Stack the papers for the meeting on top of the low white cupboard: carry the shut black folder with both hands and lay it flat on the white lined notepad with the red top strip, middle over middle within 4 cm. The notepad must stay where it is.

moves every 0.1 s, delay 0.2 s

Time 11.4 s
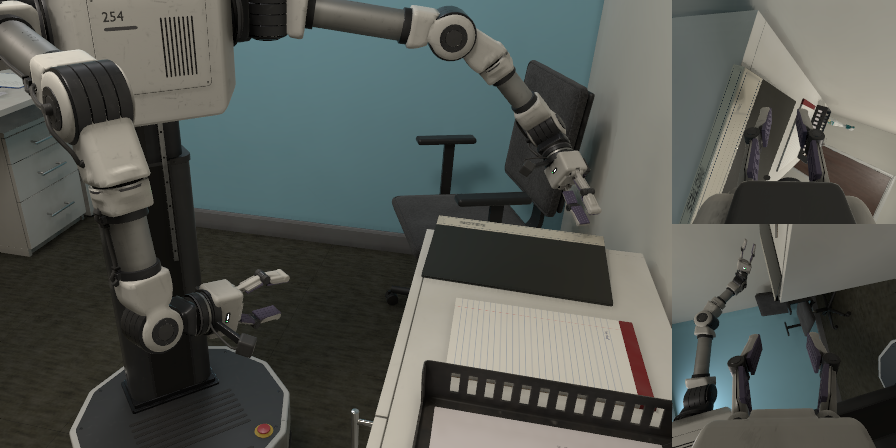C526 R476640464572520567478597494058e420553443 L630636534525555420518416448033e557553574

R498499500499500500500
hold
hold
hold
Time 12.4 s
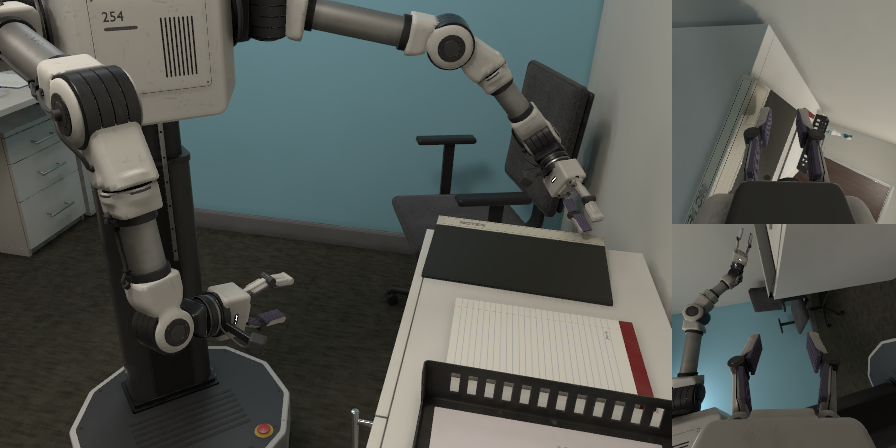C526 R477642466570523568479597489058e421555445 L631638534530553421519415450033e557555573

hold
hold
R499500501 L498506500
L498514500
R500501502499499500500 L497519501
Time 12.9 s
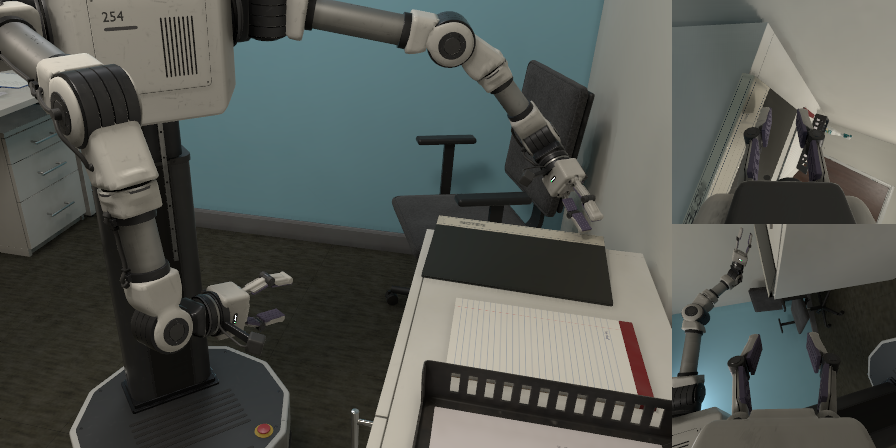C526 R476642466570523568479597489058e421554445 L631638534530553421519415450033e557554573

R501502503 L496516502500499499500
R501503504498498500500 L488509503500497499500
R501503504 L479505502500494500500
R501502503498498499500 L468500502500490500500
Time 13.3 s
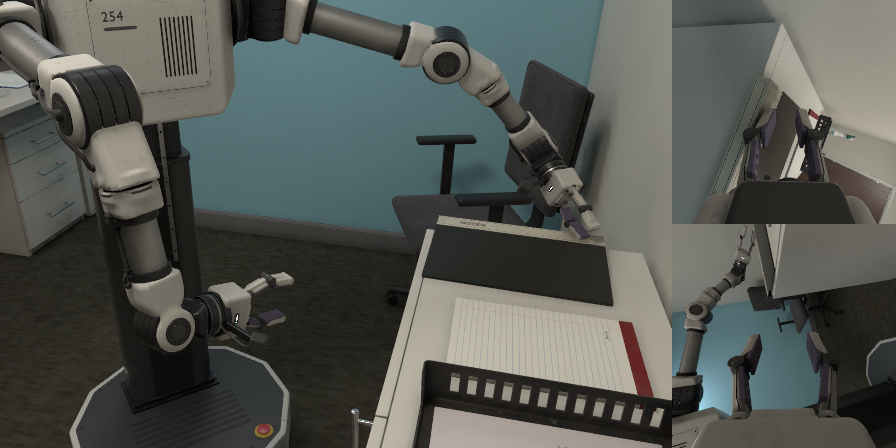C526 R477643466569523569479597488058e422555445 L630644534531553421519415450030e555562571

R500502503 L459499502500488500500
R500502503498498499500 L453498501500488501500
R500502504 L451499501500488501500
R501502504498499500500 L452499502500488501500
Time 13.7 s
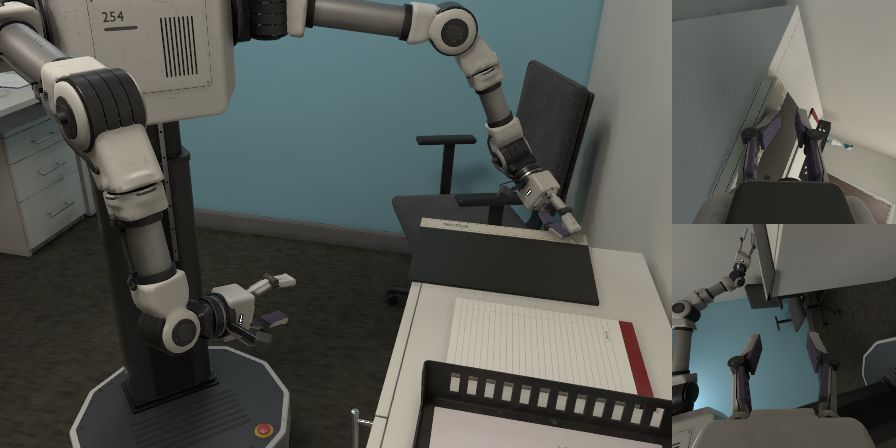C526 R478644467568524570480597486058e422556446 L619645535542552426524415454030e557549575

R501502504498499500500 L453499504500488501500
R500502503 L454499505500489501500
R500502503498499499500 L454499507500489501500
R500503503498498499500 L453499508499489501500
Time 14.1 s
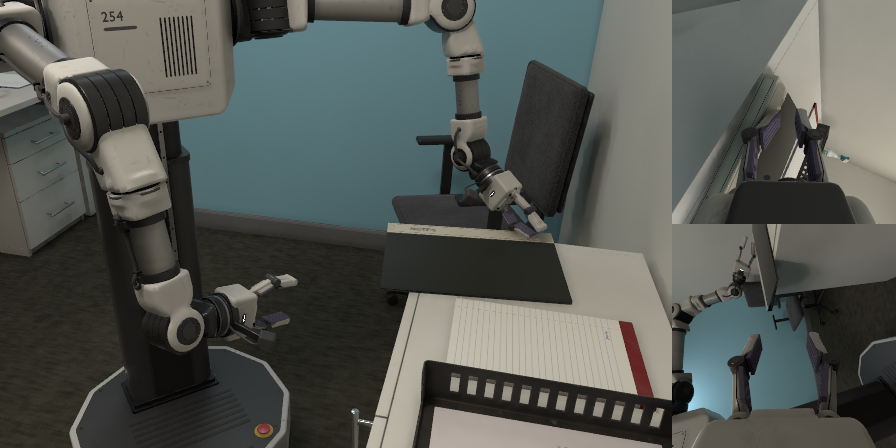C526 R478645469566526570480597483058e423557447 L602645536553553434532415458030e557541585

R501503503 L454499509499489500500
R501503503499499500500 L455500509499490500500
R501502503499499500500 L457500509500490500500
R500501503 L464500508500492500500
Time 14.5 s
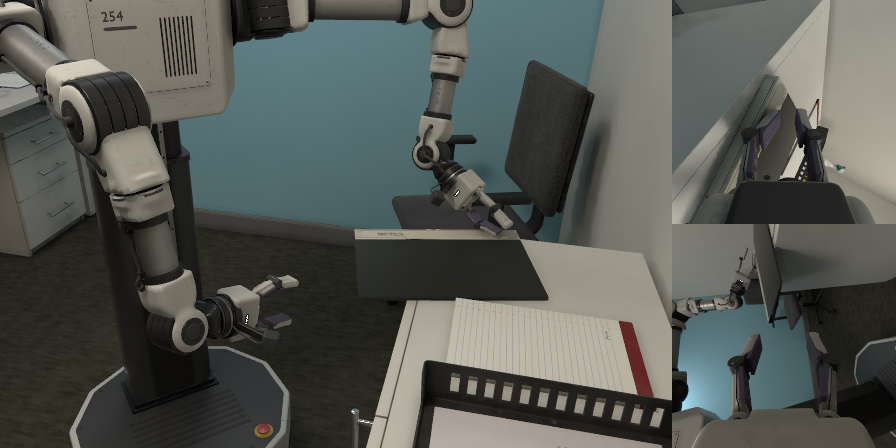C526 R479647470565526571482596481058e423558447 L584645538562553442538415464030e556540590

R500501502499499500500 L473499506500494500500
L486500503
hold
L499500501
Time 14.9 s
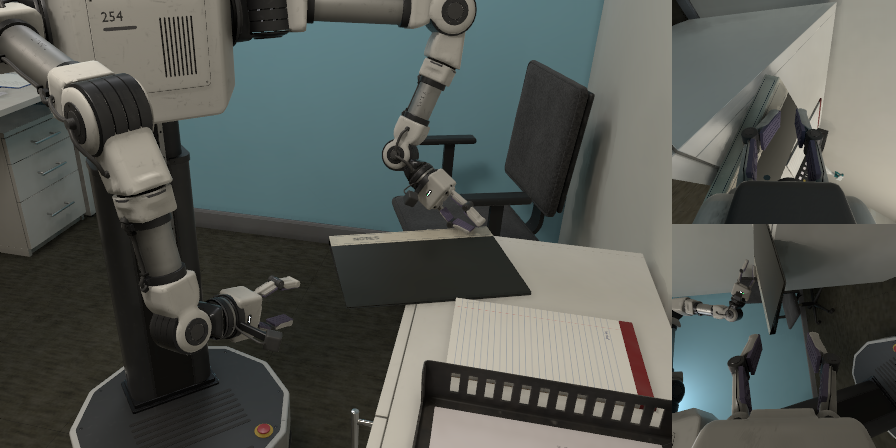C526 R479648470564527572482596480058e424558448 L572645541568553449542415468030e557542583

hold
hold
hold
R510502502501504499500
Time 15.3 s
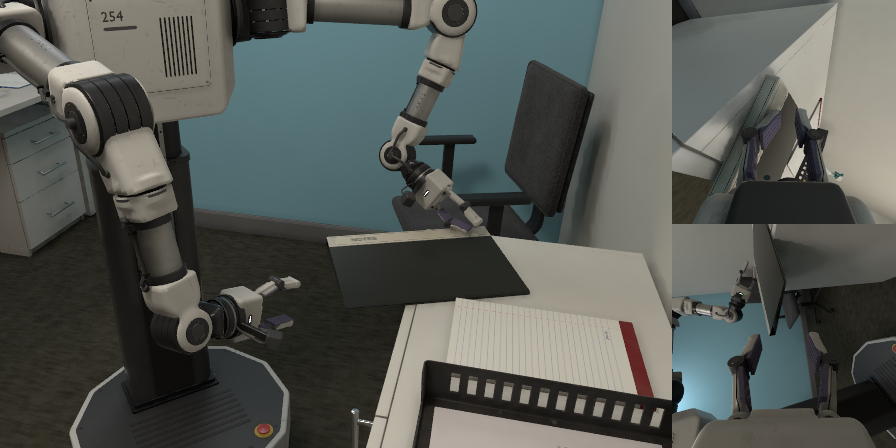C526 R479648471564528572482596479058e424558448 L571645541568553449542415468030e557543581

R523505504502508497500
R537508506504513495500
R544510507506515493500
R539511510509512490500
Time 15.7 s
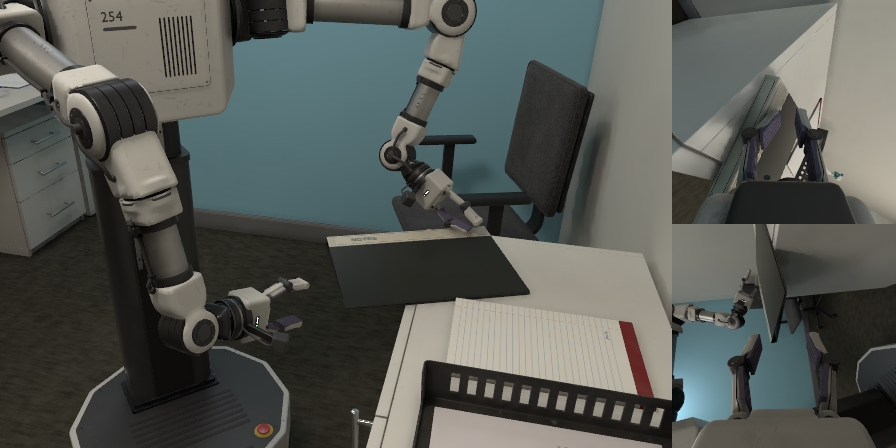C526 R485649471569525568482597482058e425560450 L571645541568553449542415468030e557543582

R530510512511508487485
R523507515509504487500
R522505517507502490480
R519502516
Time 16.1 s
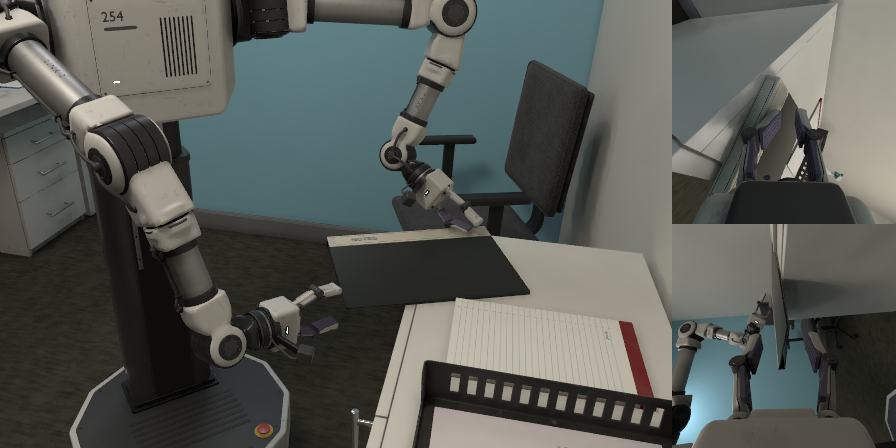C526 R499653475579508561494600496049e425576457 L572645541568553449542415468030e557543582

R513501512
R507499506
hold
hold
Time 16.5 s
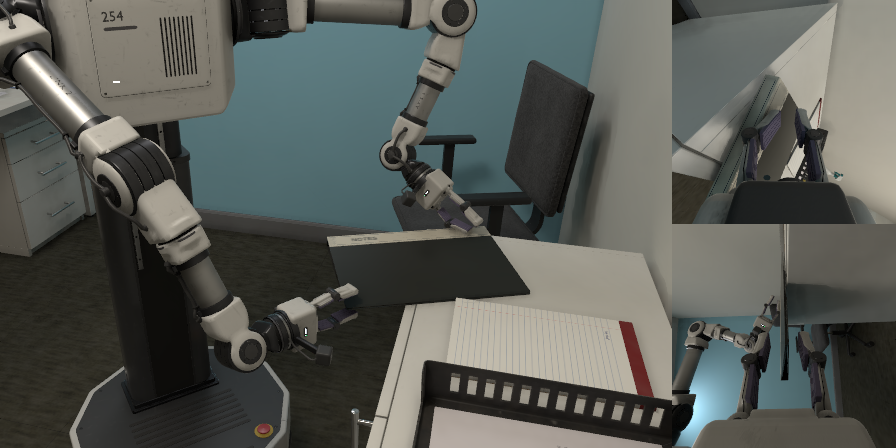C526 R506654480580500561500600500036e424587465 L572645541568553449542415468030e557543582

R499499501500500499464
hold
hold
hold
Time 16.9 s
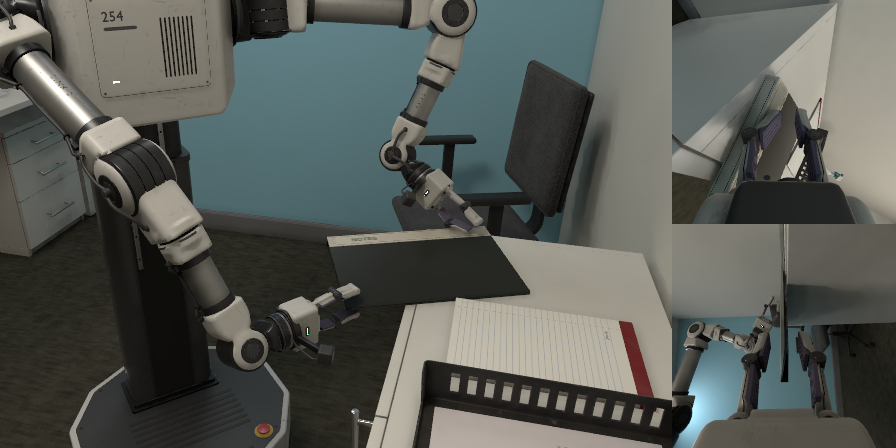C526 R506654480580500560500600500030e424588465 L572645541568553449542415468030e557543582

hold
hold
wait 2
L497490501
L492482501499503499500
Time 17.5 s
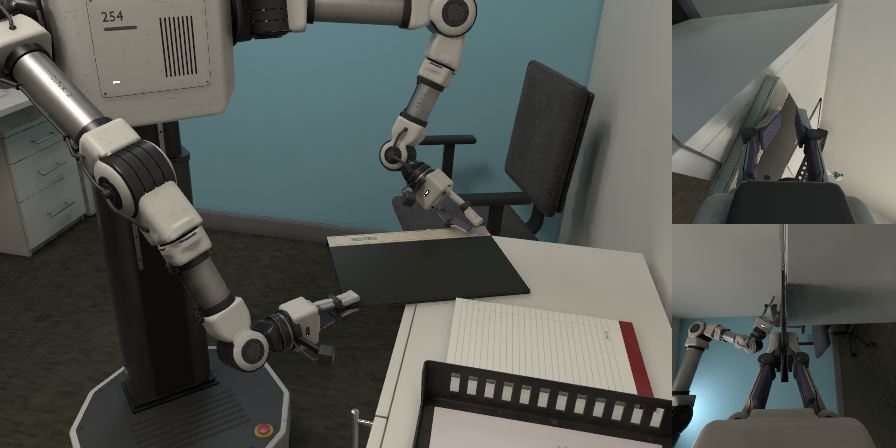C526 R506654481580499560500600501006e424589466 L572645541568553449542415468030e557543582

L479482501496508497500
L466489502494514494504
L458496503493518493500
L456499502493519493500
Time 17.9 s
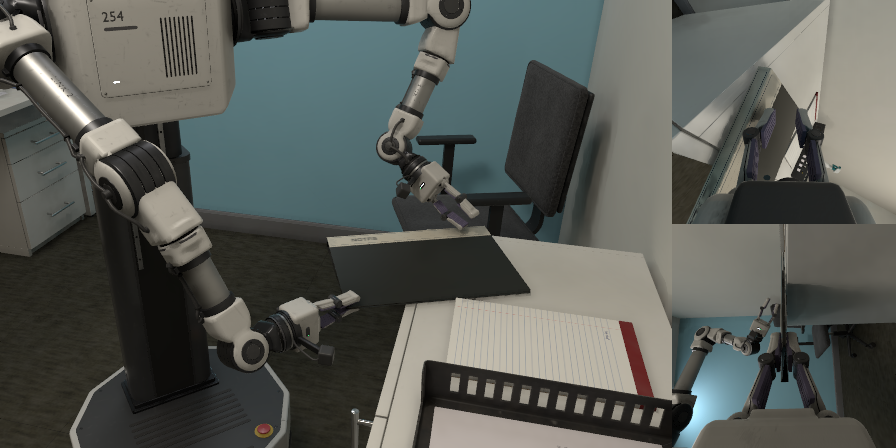C526 R506654481580499560501600500006e424589466 L567641541566550444538413468032e556542593

L454499503494519495500
L452499503496520497503
L450499504498521499500
L449500504500521500500
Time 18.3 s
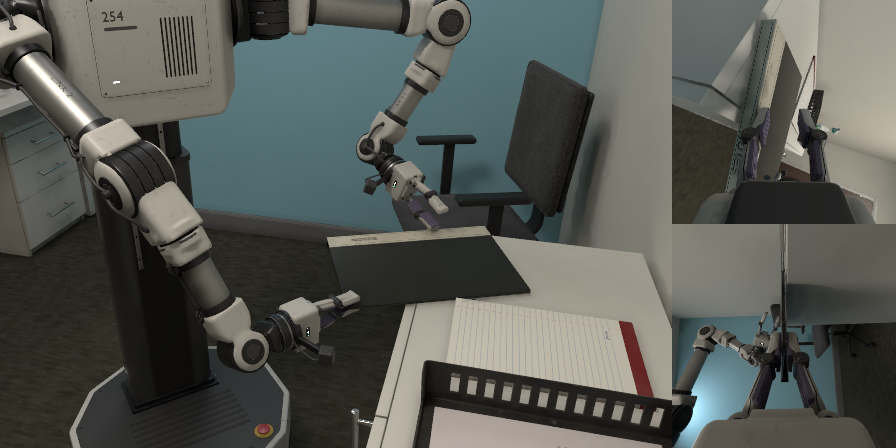C526 R507654480580499560500600500006e424589466 L551640542554540426524409467040e556548590

L448500505501521500500
L449501504500521500507
L449505505498521500500
L454511505496519499509
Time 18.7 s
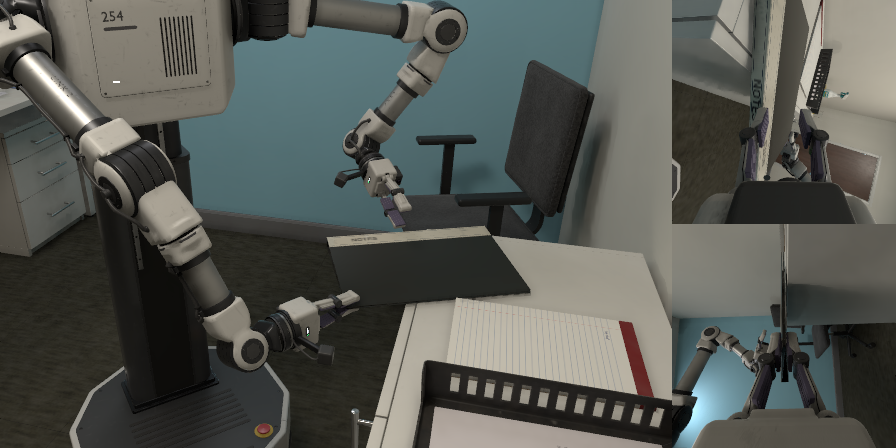C526 R506654480580499560501600500006e424589466 L533640544534540415514408462044e555551592

L469522504491513498500
R498499500 L485530499487507498500
L494527487489503499500
L499517476
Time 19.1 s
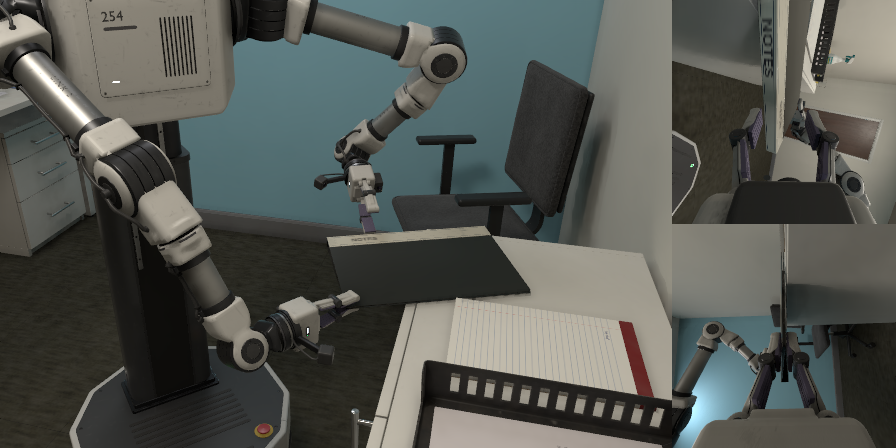C526 R506654480580500560500600500006e424589466 L519646546516533407504406467056e555563578

L501507475
L501502481500499500500
L500500490
L499500496
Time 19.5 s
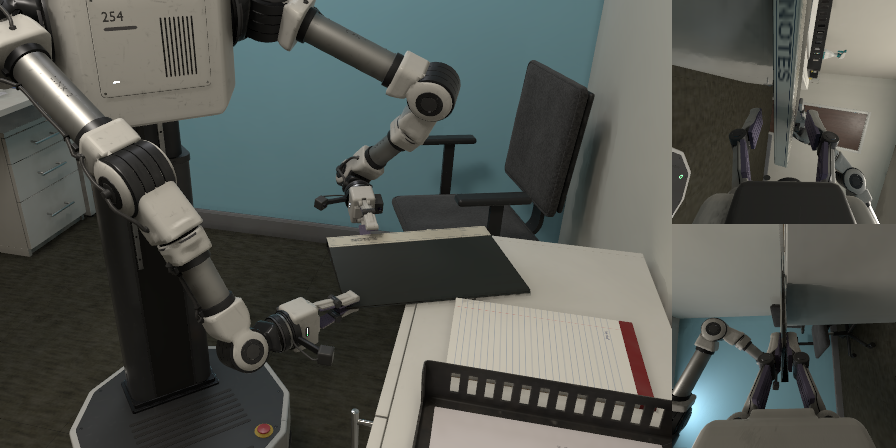C526 R506654480580499560500600500006e424588466 L519652538514526404504403474056e549578558

hold
L498499501500500500460
L499499501500500500460
L499499500500500500460
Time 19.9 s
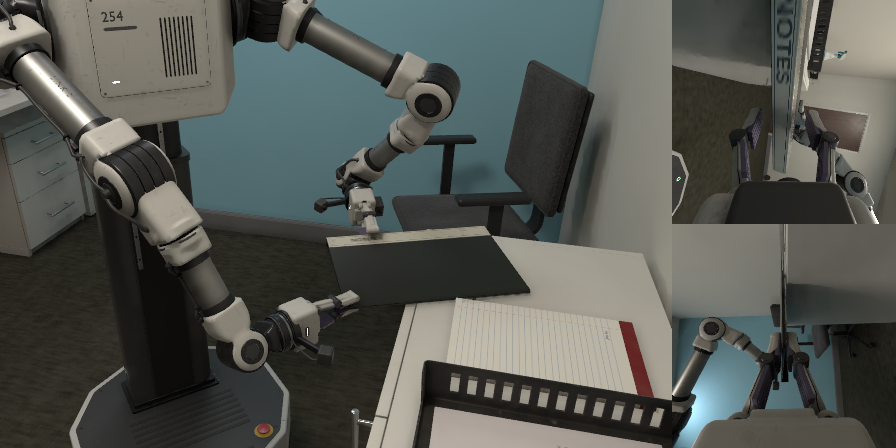C526 R506654480580499560500600500006e424588466 L519652536515526405504403474056e548578556

L499499500
hold
L499499501500500500460
L499499501500500500466
hold
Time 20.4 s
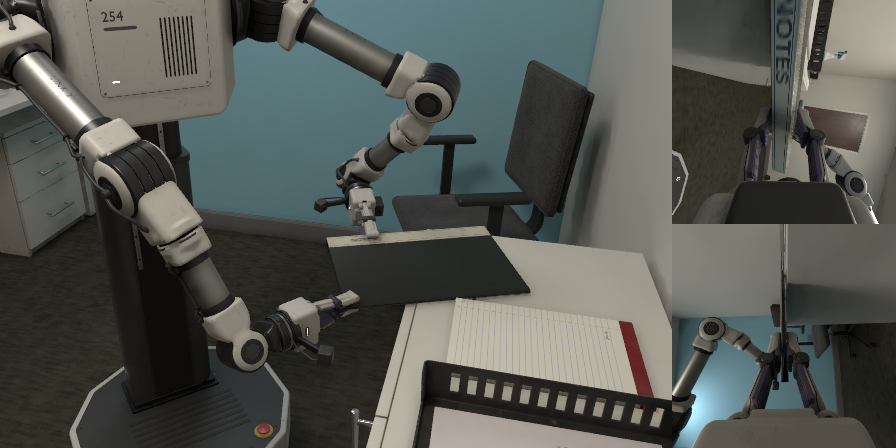C526 R506654480580499560500600501006e424589466 L519652536515526405504403474025e548578556

L498499500
hold
hold
hold
